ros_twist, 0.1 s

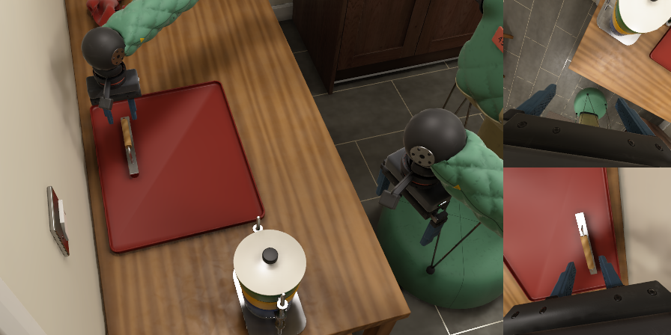R 995 -394 131, 0 0 -100, 96 -29 0, 44. L 694 216 288, 0 0 -100, 0 -100 0, 110. Camera 1200 533 1153, -31 -50 -81, -86 52 0

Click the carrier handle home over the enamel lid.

right_twist: {linear: {x: 0.005, y: -0.011, z: -0.080}, angular: {x: 0.00, y: 0.00, z: 0.00}}
right_gripper: {position: 0.044}
left_twist: {linear: {x: 0.000, y: 0.001, z: 0.000}, angular: {x: 0.00, y: 0.00, z: 0.00}}
left_gripper: {position: 0.110}
